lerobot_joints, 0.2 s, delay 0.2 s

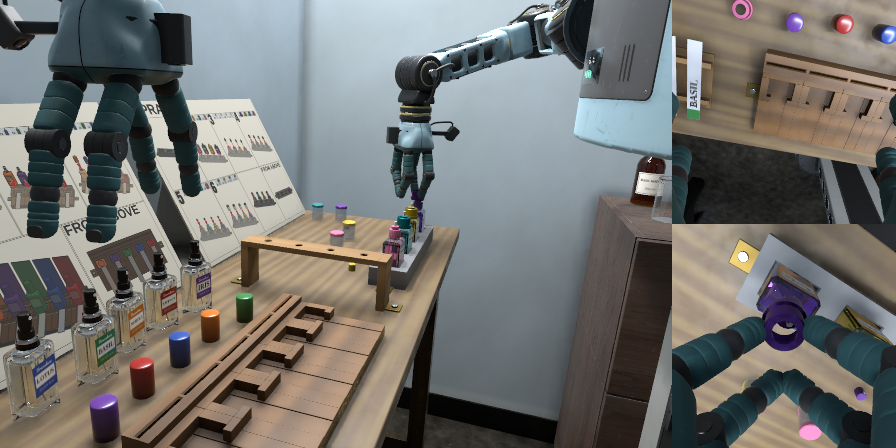R joints 42 99 -59 132 -97 73 107, 321 -362 109, 0 0 -100, -34 94 0, 17, tips 18 -16 130, 19 17 130, -19 5 131, -19 -6 131. L joints 88 49 -81 83 -92 98 -57, 539 283 220, 0 0 -100, 0 -100 0, 112, tips 19 66 131, 19 -66 131, -19 -66 131, -19 66 131. Torso joints 693. Base. Camera 349 613 301, 11 -96 -27, -99 -13 4
{"right_j1.pos": 41.7, "right_j2.pos": 98.9, "right_j3.pos": -59.4, "right_j4.pos": 132.3, "right_j5.pos": -97.0, "right_j6.pos": 72.7, "right_j7.pos": 106.6, "right_grip.pos": 15, "right_thumb_x.pos": 18.1, "right_thumb_y.pos": -16.1, "right_thumb_z.pos": 130.3, "right_index_x.pos": 18.6, "right_index_y.pos": 16.9, "right_index_z.pos": 130.1, "right_middle_x.pos": -18.6, "right_middle_y.pos": 4.6, "right_middle_z.pos": 130.9, "right_ring_x.pos": -18.6, "right_ring_y.pos": -6.1, "right_ring_z.pos": 130.9, "left_j1.pos": 88.5, "left_j2.pos": 49.4, "left_j3.pos": -80.8, "left_j4.pos": 83.1, "left_j5.pos": -92.0, "left_j6.pos": 97.9, "left_j7.pos": -56.5, "left_grip.pos": 100, "left_thumb_x.pos": 18.6, "left_thumb_y.pos": 66.1, "left_thumb_z.pos": 131.0, "left_index_x.pos": 18.6, "left_index_y.pos": -66.1, "left_index_z.pos": 131.0, "left_middle_x.pos": -18.6, "left_middle_y.pos": -66.1, "left_middle_z.pos": 131.0, "left_ring_x.pos": -18.6, "left_ring_y.pos": 66.1, "left_ring_z.pos": 131.0, "t1.pos": 692.9, "forward.pos": 0.0, "left.pos": 0.0, "turn_left.pos": 0.0}

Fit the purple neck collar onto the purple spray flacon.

{"right_j1.pos": 41.3, "right_j2.pos": 98.6, "right_j3.pos": -59.7, "right_j4.pos": 132.4, "right_j5.pos": -97.7, "right_j6.pos": 72.3, "right_j7.pos": 107.0, "right_grip.pos": 2, "right_thumb_x.pos": 18.1, "right_thumb_y.pos": -6.5, "right_thumb_z.pos": 126.9, "right_index_x.pos": 16.6, "right_index_y.pos": -0.1, "right_index_z.pos": 123.1, "right_middle_x.pos": -18.6, "right_middle_y.pos": -12.2, "right_middle_z.pos": 121.1, "right_ring_x.pos": -18.6, "right_ring_y.pos": 11.9, "right_ring_z.pos": 121.2, "left_j1.pos": 88.5, "left_j2.pos": 49.5, "left_j3.pos": -80.8, "left_j4.pos": 83.1, "left_j5.pos": -92.0, "left_j6.pos": 97.9, "left_j7.pos": -56.5, "left_grip.pos": 100, "left_thumb_x.pos": 18.6, "left_thumb_y.pos": 66.1, "left_thumb_z.pos": 131.0, "left_index_x.pos": 18.6, "left_index_y.pos": -66.1, "left_index_z.pos": 131.0, "left_middle_x.pos": -18.6, "left_middle_y.pos": -66.1, "left_middle_z.pos": 131.0, "left_ring_x.pos": -18.6, "left_ring_y.pos": 66.2, "left_ring_z.pos": 131.0, "t1.pos": 692.9, "forward.pos": -0.1, "left.pos": 0.0, "turn_left.pos": 0.0}
